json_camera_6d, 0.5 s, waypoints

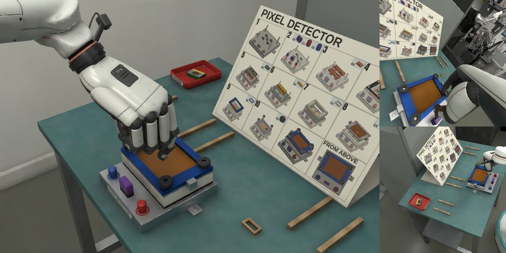R -81 41 773, 4 80 59, 92 21 -34, 23, tips 22 36 176, 22 98 178, 9 62 105, -14 57 94, -30 55 85. Base. Camera 611, -2 -81 -59
{"arm": {"position": [-0.081, 0.041, 0.773], "rotation": [0.395, -0.559, 0.729, 0.918, 0.206, -0.339], "gripper": 0.023, "thumb": [0.022, 0.036, 0.176], "index": [0.022, 0.098, 0.178], "middle": [0.009, 0.062, 0.105], "ring": [-0.014, 0.057, 0.094], "little": [-0.030, 0.055, 0.085]}, "base": [0.000, 0.000, 0.000]}

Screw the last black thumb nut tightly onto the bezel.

{"arm": {"position": [-0.126, 0.010, 0.826], "rotation": [0.813, -0.357, 0.459, 0.581, 0.467, -0.666], "gripper": 0.023, "thumb": [0.022, 0.035, 0.176], "index": [0.022, 0.098, 0.178], "middle": [0.009, 0.062, 0.105], "ring": [-0.014, 0.057, 0.094], "little": [-0.030, 0.055, 0.085]}, "base": [0.000, 0.000, 0.000]}
